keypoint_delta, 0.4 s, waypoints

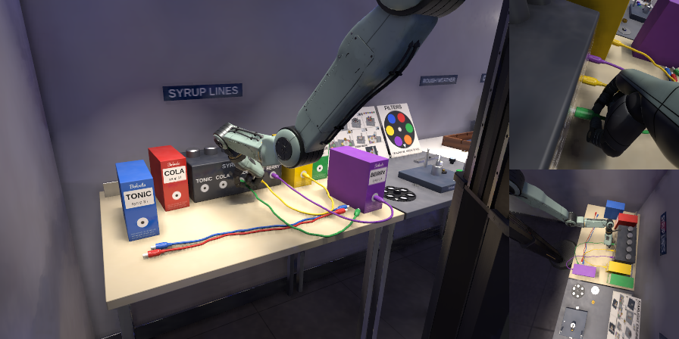R -39 471 1134, -24 94 24, 94 17 29, 0, tips 19 44 128, 25 65 131, 8 55 75, -14 52 67. Base. Camera 1364, 0 33 94, 100 1 0

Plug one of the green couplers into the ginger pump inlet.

R496496509500500498500500498t506520489i504480487m500500500r500500500 B500500500
